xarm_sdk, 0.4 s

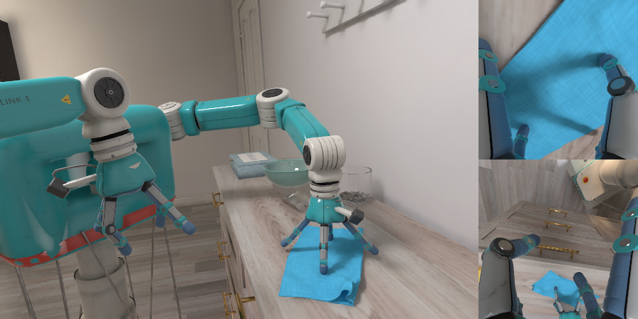R 383 -109 1018, 9 12 -99, -21 97 11, 64, tips 0 -39 123, 95 0 110, 0 39 123, -90 0 114. L 547 218 871, 0 0 -100, 28 -96 0, 126, tips 0 71 123, 94 0 111, 0 -70 123, -93 0 111. Camera 788 -381 1215, -59 78 -20, 80 59 -9
right.set_servo_cartesian([383.5, -108.9, 1018.3, 173.9, 6.2, -168.7])
right.set_gripper_position(434)
right.move_thumb(0.0, -38.9, 123.4)
right.move_index(94.9, 0.0, 109.8)
right.move_middle(0.0, 38.9, 123.3)
right.move_ring(-90.2, 0.0, 113.7)
left.set_servo_cartesian([546.9, 218.4, 871.3, -179.9, 0.0, 16.0])
left.set_gripper_position(850)
left.move_thumb(0.0, 70.7, 123.1)
left.move_index(93.5, 0.0, 110.9)
left.move_middle(0.0, -70.1, 123.0)
left.move_ring(-93.1, 0.0, 111.3)

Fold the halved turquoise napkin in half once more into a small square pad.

right.set_servo_cartesian([383.7, -108.6, 1018.2, 173.9, 6.2, -168.7])
right.set_gripper_position(439)
right.move_thumb(0.0, -39.0, 123.3)
right.move_index(96.6, 0.0, 108.2)
right.move_middle(0.0, 39.7, 123.3)
right.move_ring(-94.2, 0.0, 110.1)
left.set_servo_cartesian([547.8, 215.9, 867.9, -179.3, 0.3, 0.5])
left.set_gripper_position(843)
left.move_thumb(0.0, 69.0, 123.8)
left.move_index(96.5, 0.0, 108.0)
left.move_middle(0.0, -68.9, 124.3)
left.move_ring(-95.5, 0.0, 108.9)
